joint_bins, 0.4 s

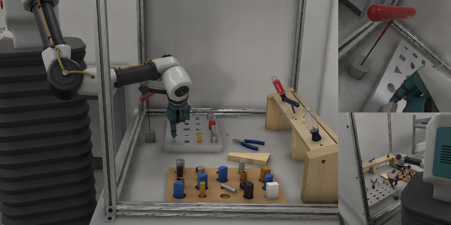R joints 3 34 95 68 -82 -67, 391 -315 841, 1 1 -100, 35 94 2, 7, tips 15 31 124, 15 60 125, 6 45 62, -10 42 56, -22 42 51. Torso joints 439. Base. Camera 0 -1470 1315, 29 90 -32, 95 -31 -1

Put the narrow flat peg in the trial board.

129 125 122 125 129 123 0 128 128 128 128 128 128 128 128 128 128 128 128 128 128 128 128 128 128 128
